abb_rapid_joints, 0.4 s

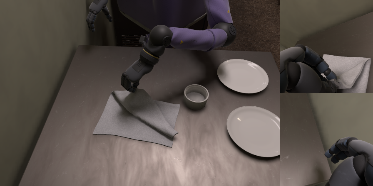R joints 45 0 -59 113 5 -114 61, 411 30 1019, 0 2 -100, 100 1 0, 83, tips 17 -11 104, 26 92 107, 7 92 107. L joints 27 48 -11 101 43 -73 15, 532 409 996, 5 -1 -100, -100 2 -5, 0, tips 17 -31 106, 26 -46 107, 7 -46 107. Torso joints 411. Camera 853 860 1596, -40 -52 -75, -77 64 -3
T_ROB_R: MoveAbsJ [44.7,0.1,-59.1,112.9,4.8,-114.0,61.1], vmax, fine, tool0;
T_ROB_R: g_MoveTo 82.6;
T_ROB_R: Set_thumb [16.7,-10.9,104.2];
T_ROB_R: Set_index [26.3,91.8,106.6];
T_ROB_R: Set_middle [7.2,91.8,106.6];
T_ROB_L: MoveAbsJ [26.5,47.9,-10.7,100.9,43.2,-72.9,14.9], vmax, fine, tool0;
T_ROB_L: g_MoveTo 0.0;
T_ROB_L: Set_thumb [16.9,-31.4,106.1];
T_ROB_L: Set_index [26.3,-46.1,106.9];
T_ROB_L: Set_middle [7.2,-46.1,106.9];
Set_torso [410.8];

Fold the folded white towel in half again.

T_ROB_R: Set_thumb [16.7,-10.8,104.2];
T_ROB_R: Set_index [26.3,91.7,106.6];
T_ROB_R: Set_middle [7.2,91.7,106.6];
T_ROB_L: MoveAbsJ [39.5,40.8,-15.9,87.8,33.1,-74.0,19.7], vmax, fine, tool0;
T_ROB_L: Set_thumb [21.6,-65.0,88.3];
T_ROB_L: Set_index [26.3,-25.0,93.8];
T_ROB_L: Set_middle [7.2,-34.1,100.8];
